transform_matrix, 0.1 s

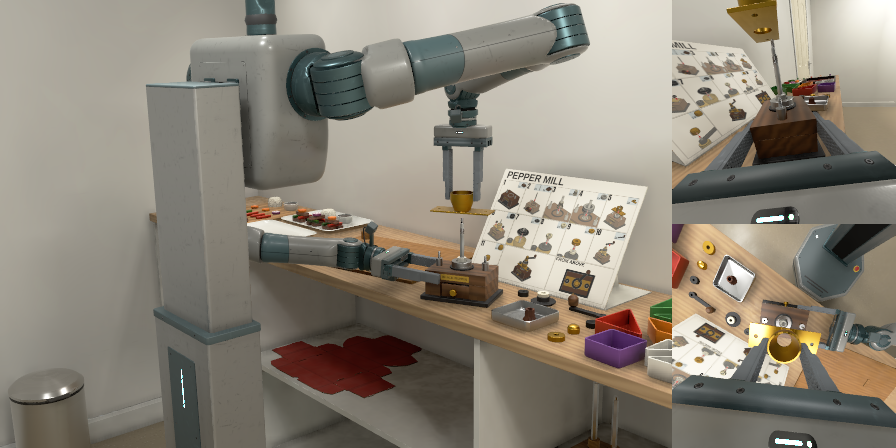R 524 -113 250, 0 0 -100, -41 91 0, 57. L 492 -78 58, 40 -91 -8, -92 -40 0, 100. Base. Camera -842 -1400 607, 59 78 -22, 79 -61 -3
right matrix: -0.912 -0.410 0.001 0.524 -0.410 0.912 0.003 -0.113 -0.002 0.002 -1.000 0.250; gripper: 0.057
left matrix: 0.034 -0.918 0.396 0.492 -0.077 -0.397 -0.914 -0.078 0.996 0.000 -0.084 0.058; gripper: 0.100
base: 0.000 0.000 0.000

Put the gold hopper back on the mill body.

right matrix: -0.912 -0.410 -0.003 0.513 -0.410 0.912 0.000 -0.122 0.002 0.001 -1.000 0.241; gripper: 0.042
left matrix: 0.037 -0.914 0.405 0.493 -0.080 -0.406 -0.910 -0.078 0.996 0.001 -0.088 0.058; gripper: 0.090
